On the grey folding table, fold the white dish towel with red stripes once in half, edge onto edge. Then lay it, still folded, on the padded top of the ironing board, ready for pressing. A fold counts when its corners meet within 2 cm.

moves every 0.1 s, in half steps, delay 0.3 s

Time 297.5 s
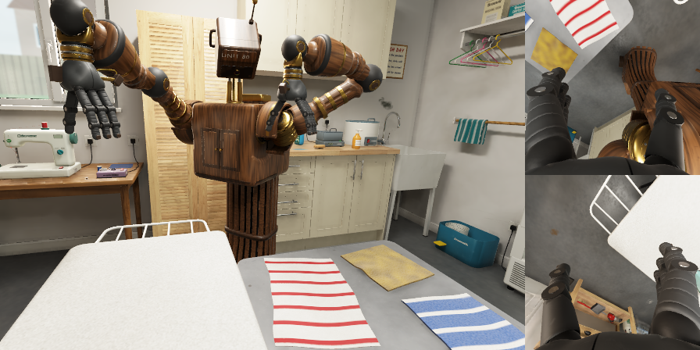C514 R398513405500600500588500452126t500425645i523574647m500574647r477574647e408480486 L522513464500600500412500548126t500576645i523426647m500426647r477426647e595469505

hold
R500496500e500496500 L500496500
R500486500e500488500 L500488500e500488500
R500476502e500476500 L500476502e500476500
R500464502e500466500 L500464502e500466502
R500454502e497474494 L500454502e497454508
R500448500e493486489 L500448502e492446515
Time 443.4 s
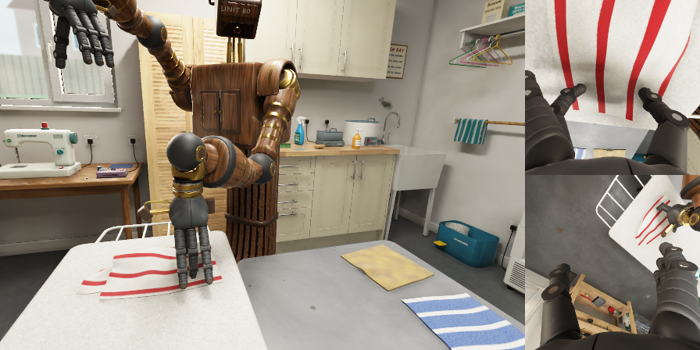C514 R398475405500600500588500452126t500425645i523574647m500574647r477574647e408441487 L462578378500600498465501594079t500549645i523397629m500452647r477397629e499544452

L512508502
L522508503
L530508504499502496500
R502498500 L534508504
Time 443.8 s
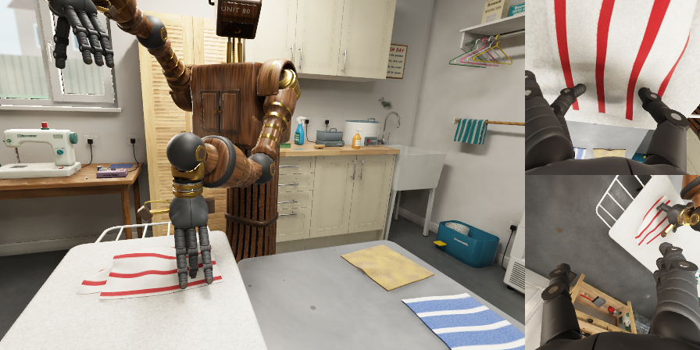C514 R398475405500600500588500452126t500425645i523574647m500574647r477574647e408441487 L462578378500600499465501594079t500549645i523397629m500452647r477397629e499544452

L526508503
R500500498 L514508502
R498502498 L504508499
R498502500
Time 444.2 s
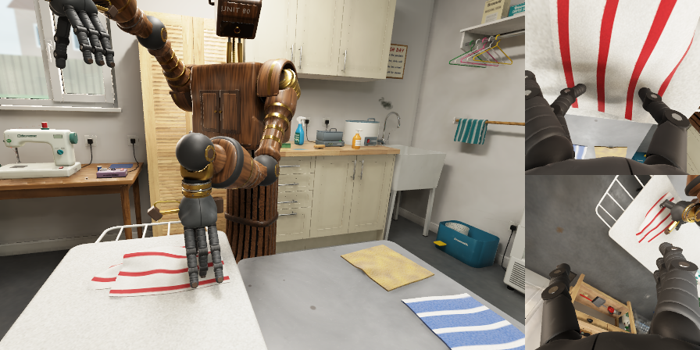C514 R398475405500600500588500452126t500425645i523574647m500574647r477574647e408441486 L467578379501600499465502594079t500549645i523397629m500452647r477397629e502545453

hold
hold
Lt500498501
L500500500
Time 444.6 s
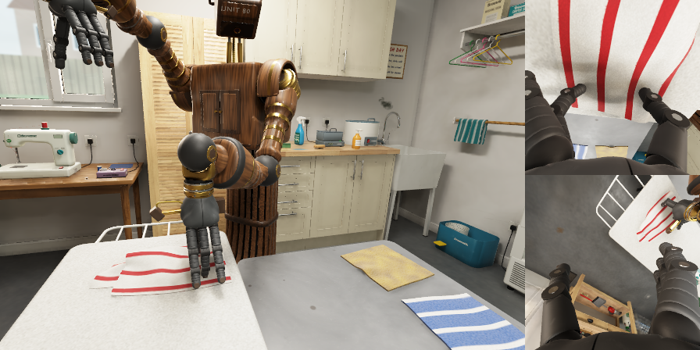C514 R398475405500600500588500452126t500425645i523574647m500574647r477574647e408441486 L468578379501600499466501594080t500550645i523397629m500452647r477397629e503546453

R502500498 L498484500500500500500
L494478499500510500500t500498500
L490482499500524500500t500499500
R500498502 L486492502500532500500t500501499
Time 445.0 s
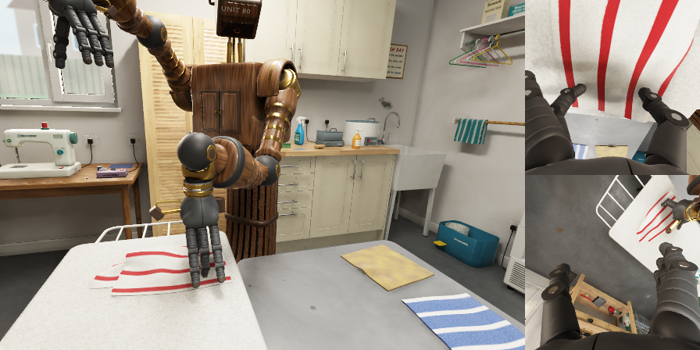C514 R398475405500600500588500452126t500425645i523574647m500574647r477574647e408441487 L467578379501600499466501594079t500549645i523397629m500452647r477397629e503546453

L484496502500536500500
L482498500500536500500
L482498498500536500500
L482500500500536500500
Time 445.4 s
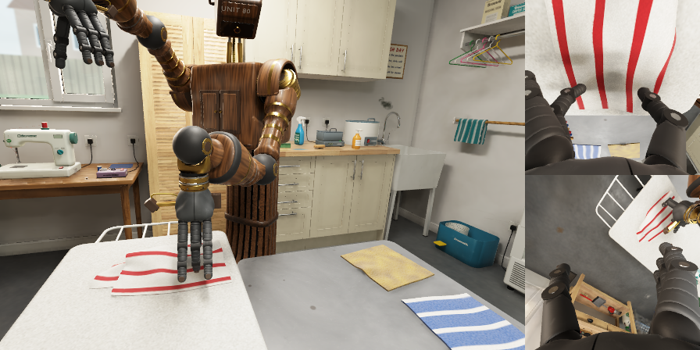C514 R398475405500600500588500452126t500425645i523574647m500574647r477574647e408441487 L465575379501600499484501599078t500548645i523397629m500452647r477397629e501544452

L482498500500534500500
L484498500500534500500
L486500500500536500500
L488510500502528500500
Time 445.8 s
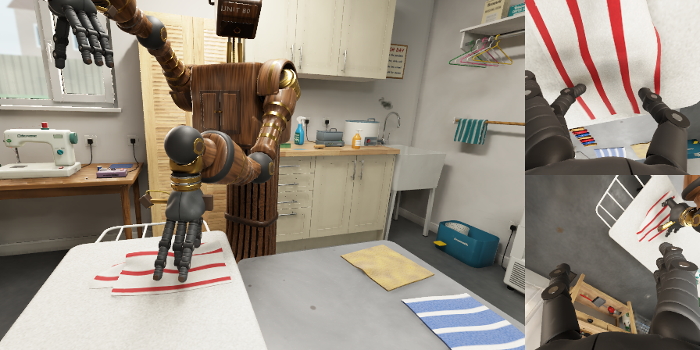C514 R398475405500600500588500452126t500425645i523574647m500574647r477574647e408441486 L461575378501600499512500599079t500549645i523397629m500452647r477397629e498543452

L490522501
R502498502 L494520501500502500500
L500508502
hold
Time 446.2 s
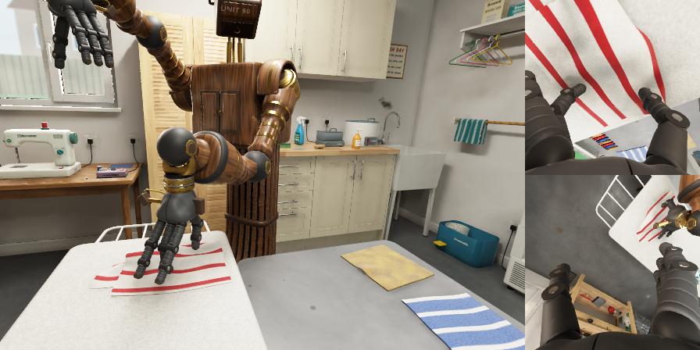C514 R398475405500600500588500452126t500425645i523574647m500574647r477574647e408441486 L458576378501600500533500594079t500549645i523397629m500452647r477397629e495542451

R500502498 L500504498500500500500
hold
L502502500
hold
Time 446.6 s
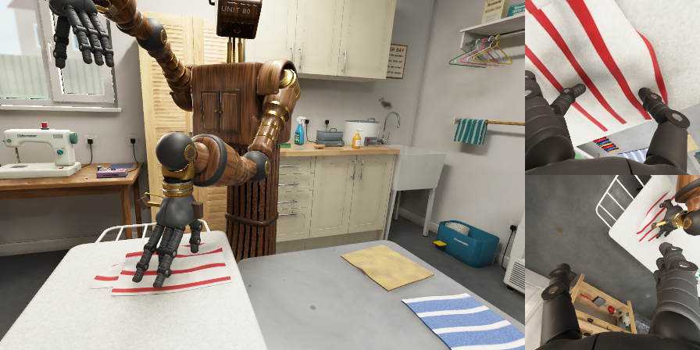C514 R398475405500600500588500452126t500425645i523574647m500574647r477574647e407443486 L457578378500600500534500594079t500549645i523397629m500452646r477397629e494542452

hold
hold
L500504502
L500506502
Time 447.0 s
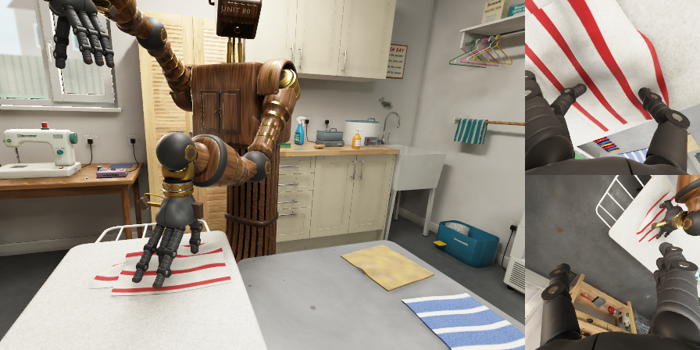C514 R398475405500600500588500452126t500425645i523574647m500574647r477574647e408442486 L457578378500600499534500594079t500549645i523397629m500453646r477397629e495542452

hold
L502506500m500499501
hold
Lt500500501
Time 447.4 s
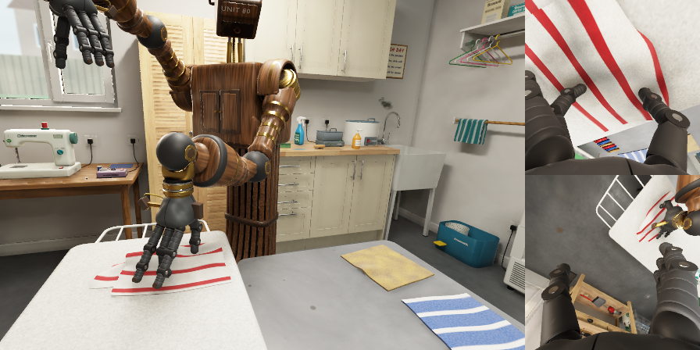C514 R398475405500600500588500452126t500425645i523574647m500574647r477574647e408441487 L457578378500600499534501594079t500549645i523397629m500453646r477397629e495542452

hold
R500500498
hold
hold
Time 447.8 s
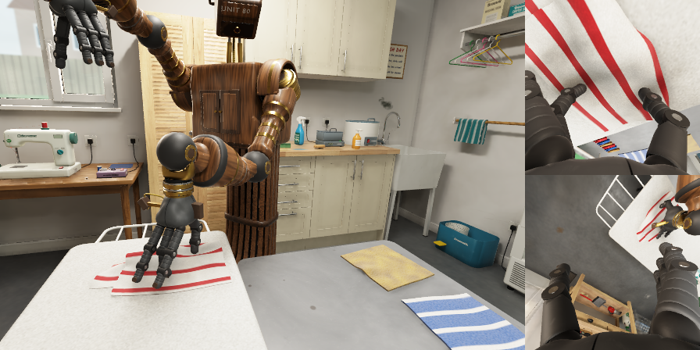C514 R398475405500600500588500452126t500425645i523574647m500574647r477574647e408441487 L457578378500600499534501594079t500549645i523397629m500453647r477397629e495543452

L501508496502494498500
L499508490502482498500
L498508486502474498500m500498500
L498506482502470498500
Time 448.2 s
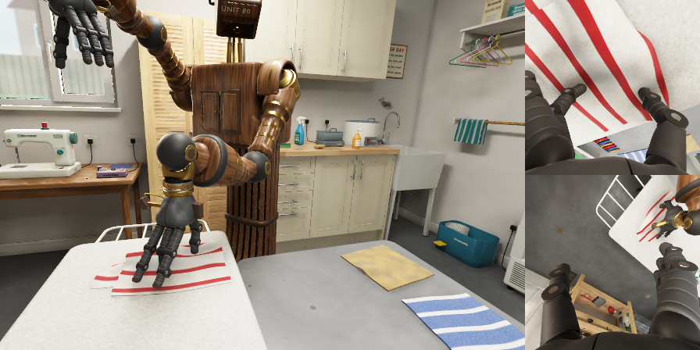C514 R398475405500600500588500452126t500425645i523574647m500574647r477574647e408442486 L457578378500600499533501594078t500549645i523397629m500453647r477397629e495543452

L499506480502468500500t500500499m500496500
L499506480500468500500m500495500
L501506480500468500500
L501504480500468500500t500499500m500494501
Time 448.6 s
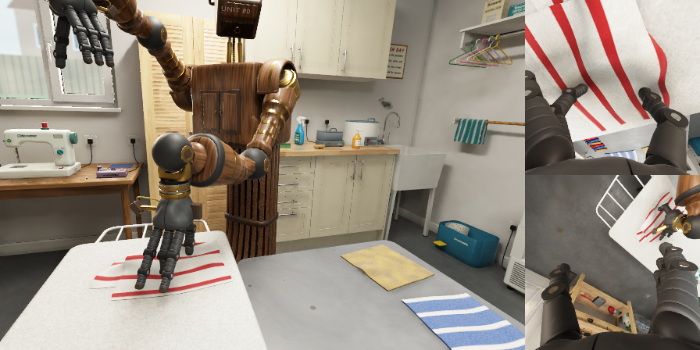C514 R398475405500600500588500452126t500425645i523574647m500574647r477574647e408442486 L456578375501600500515500599077t500550645i523397629m500455646r477397629e494540450

L501504480500468498500
L499506480500468498500t500498500m500493500
L499506480500468500500m500494500
L501506480502468500500m500493500
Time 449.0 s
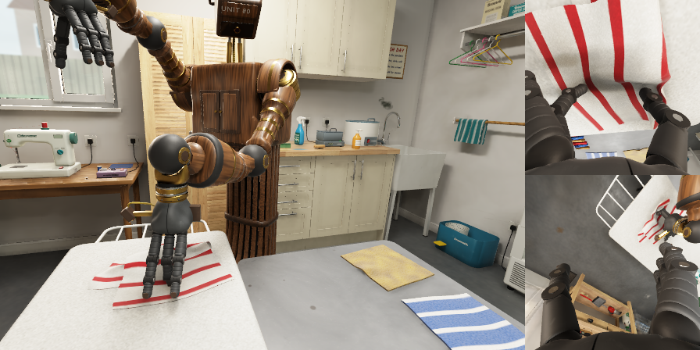C514 R398475405500600500588500452126t500425645i523574647m500574647r477574647e408442486 L456578371501600500492500600078t500550645i523397629m500454647r477397629e493537447

L501506480502468500500t500498500
L500506482500470500500
L502506486500478500500
Lt500499501m500493500
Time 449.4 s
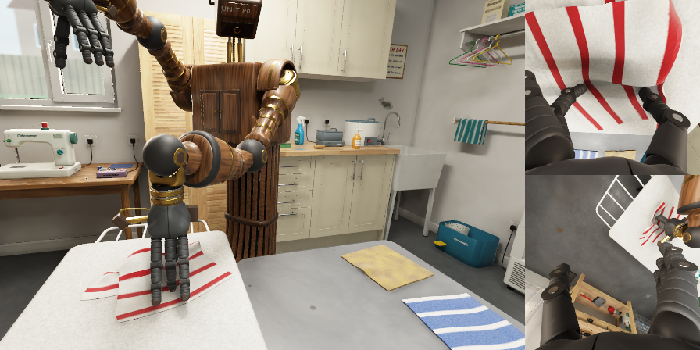C514 R398475405500600500588500452126t500425645i523574647m500574647r477574647e408442486 L455578367501600500470500595079t500550644i523397629m500453647r477397629e492533444

L504506497
hold
hold
L500506498500498498500
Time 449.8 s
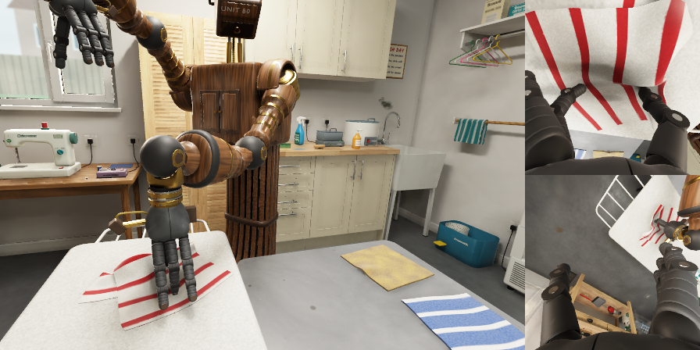C514 R398475405500600500588500452126t500425645i523574647m500574647r477574647e408442486 L455578365501600500458501591079t500549645i523397629m500452647r477397629e491530442

L500496498500498500500t500495500m500507500
L500480500m500510500
L499460496498498504500
L493448489495496507500m500505500
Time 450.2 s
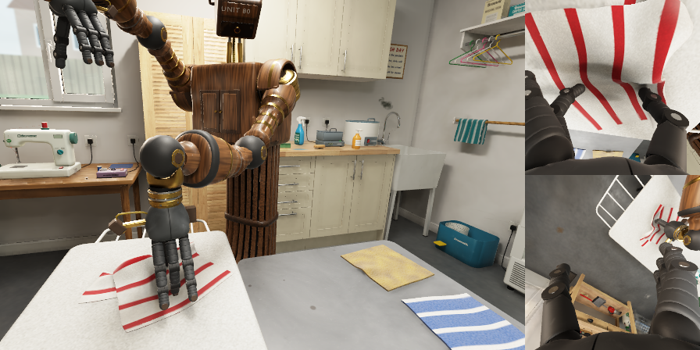C514 R398475405500600500588500452126t500425645i523574647m500574647r477574647e408441486 L455578365501600500458500591082t500549645i523397629m500450647r477397629e491530442

R502498502 L485454476495492511500m500502500
L475472462492488515500t500499500
L468490452490484517500t500496500
L466504449490482517500t500498500m500504500
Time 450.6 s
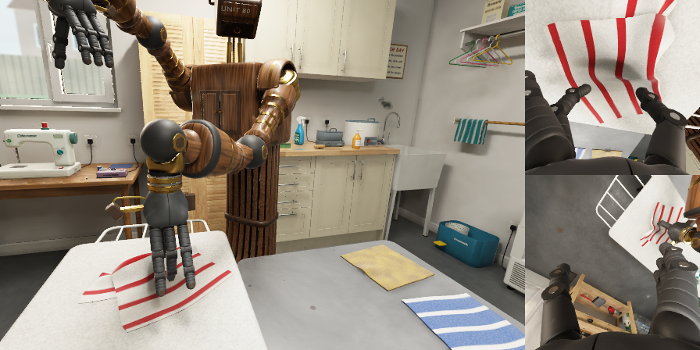C514 R398475405500600500588500452126t500425645i523574647m500574647r477574647e408441486 L454570363497600498455501590067t500545645i523397629m500460647r477397629e491529441

L469516456492486513500t500491499i500504503m500514498r500502502
L479534471495492507500t500498500i500501500m500503500r500501500
L488542484496496503500t500499500i500499499m500496500
L495540493r500498498
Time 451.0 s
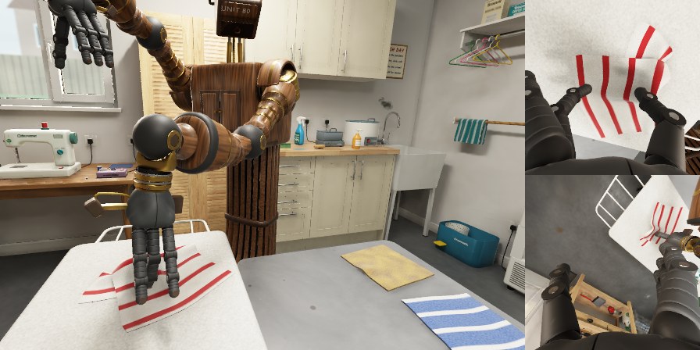C514 R398475405500600500588500452126t500425645i523574647m500574647r477574647e408442486 L447569353486599490445500584063t500543645i523397629m500462647r477397629e490521437

L500528500r500498498
L500512500
Lr500496496
L500502502r500496496
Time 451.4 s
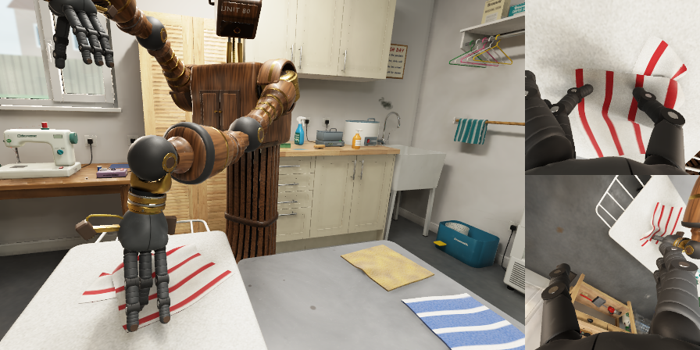C514 R398475405500600500588500452126t500425645i523574647m500574647r477574647e408442486 L445577349484598488443501582060t500540645i523397629m500462646r477401632e488516435

hold
hold
L500504500
hold
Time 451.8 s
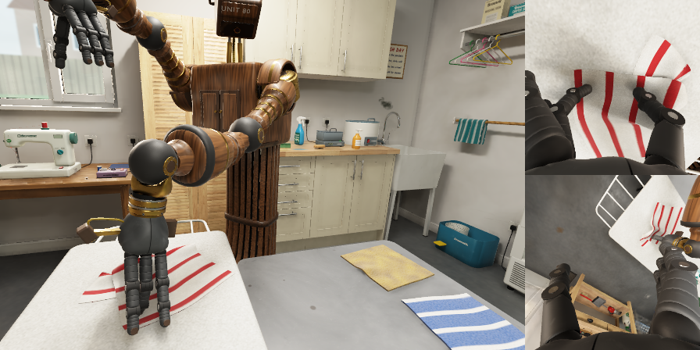C514 R398475405500600500588500452126t500425645i523574647m500574647r477574647e408442486 L445578349484598488443501582061t500540645i523397629m500461646r477401633e488516435

L500504500500500500500
L500506500t500501500
hold
Lr500496496
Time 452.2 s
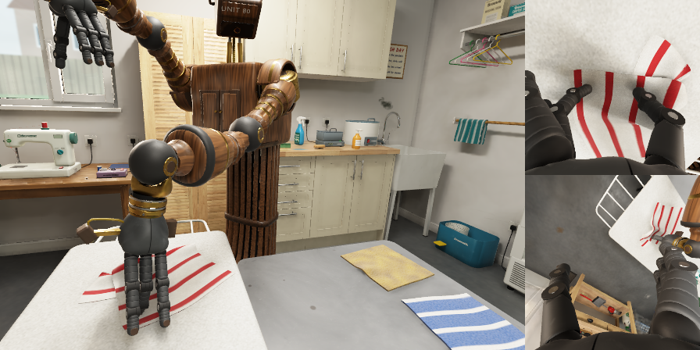C514 R398475405500600500588500452126t500425645i523574647m500574647r477574647e408442486 L445578349484598488443501582061t500540645i523397629m500461646r477402633e488516435

hold
hold
L496506503500502500500
L487504508498506500500r500496496
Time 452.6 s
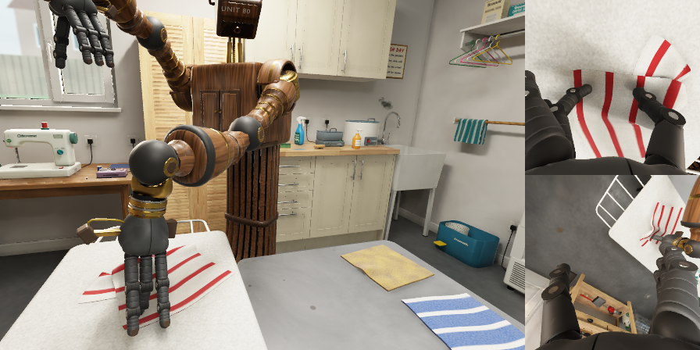C514 R398475405500600500588500452126t500425645i523574647m500574647r477574647e408442486 L445578349483598488443500582061t500540645i523397629m500461646r477402633e488516435

L478504515498508500500
R500498500 L476504517500510500500t500502501
L476504515500510500500
R500500498 L476504513500510500500t500503501r500494494
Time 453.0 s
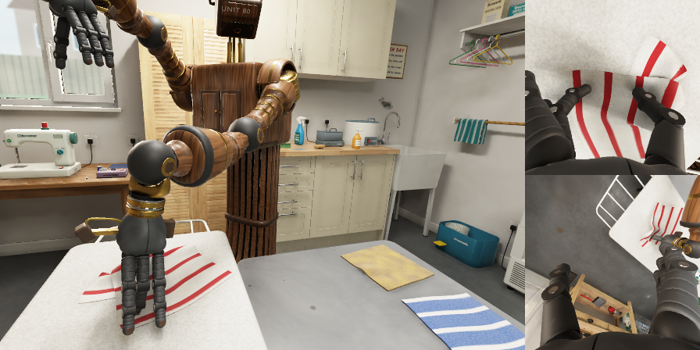C514 R398475405500600500587500452126t500425645i523574647m500574647r477574647e408441487 L443578351483598488446501584061t500540645i523397629m500461646r477402633e488516435

L478506515500510500500
L478506517498510500500t500504500r500496496
L480504514498508498500r500496496
L487504508t500505500
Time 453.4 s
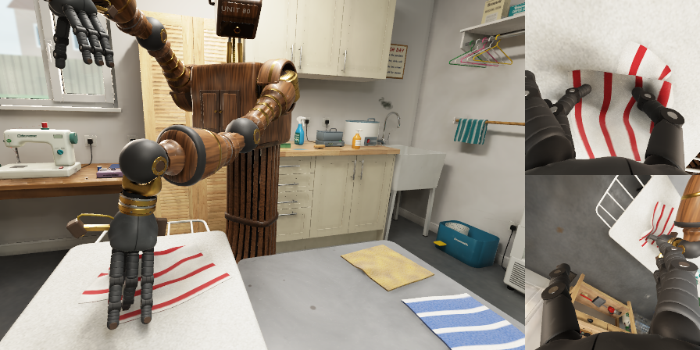C514 R398475405500600500588500452126t500425645i523574647m500574647r477574647e408442486 L438578353482598490452500588061t500539645i523397629m500461646r477402633e486517437

L494504503500500500500r500496496
hold
L500504502t500505500
Lt500504501
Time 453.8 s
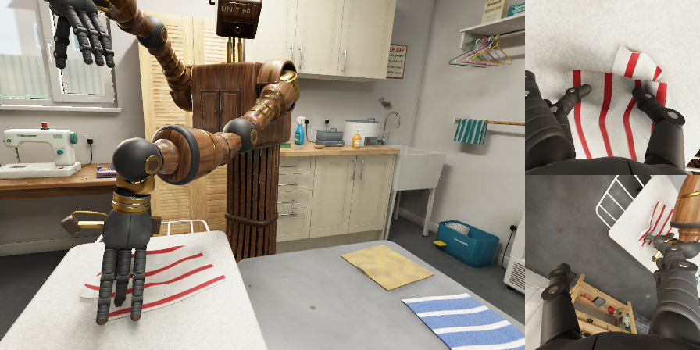C514 R398475405500600500588500452126t500425645i523574647m500574647r477574647e408441486 L435578355482598490456501590061t500540645i523397629m500461646r477402633e484517438

Lt500504501r500496496
R498500500
hold
L500496502
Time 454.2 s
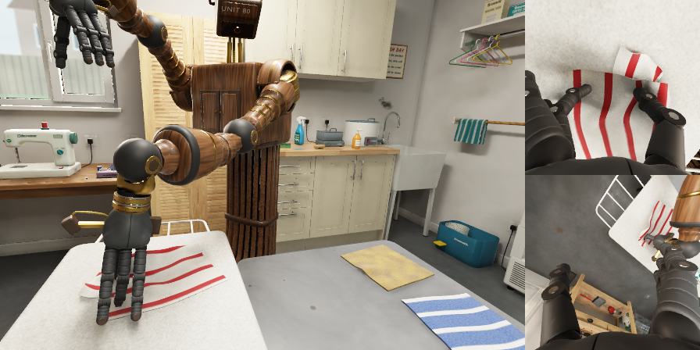C514 R398475405500600500588500452126t500425645i523574647m500574647r477574647e408441487 L435578355482598490456501590062t500541645i523397629m500461646r477402633e484518438

L500480502r500494494
L500464500498500502500t500502500
L500452500t500498499r500496496
L502462500500500502500r500496496
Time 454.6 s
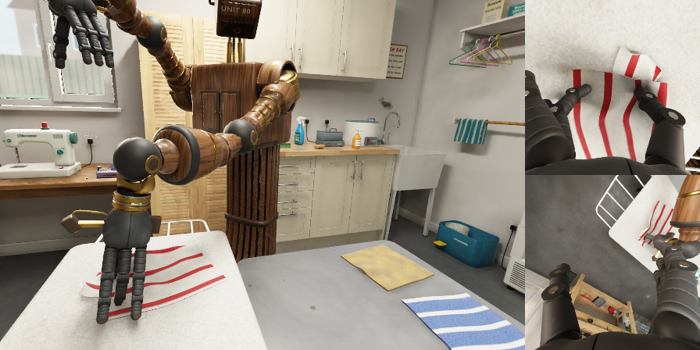C514 R398475405500600500588500452126t500425645i523574647m500574647r477574647e408442486 L435577355482598490456501590064t500543646i523397629m500461646r477402633e484518438

L502482500
L500496500t500498500r500496496
Lt500499500
hold
